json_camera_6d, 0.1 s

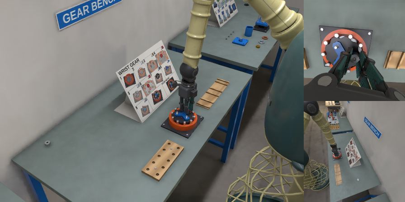R 178 34 1466, 3 78 63, 72 -45 53, 22. Base. Camera 1019, -1 -78 -62
{"arm": {"position": [0.178, 0.034, 1.466], "rotation": [-0.698, -0.434, 0.570, 0.716, -0.451, 0.533], "gripper": 0.022}, "base": [0.000, 0.000, 0.000]}

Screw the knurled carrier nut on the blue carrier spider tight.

{"arm": {"position": [0.179, 0.034, 1.466], "rotation": [-0.454, -0.547, 0.703, 0.891, -0.307, 0.336], "gripper": 0.000}, "base": [0.000, 0.000, 0.000]}
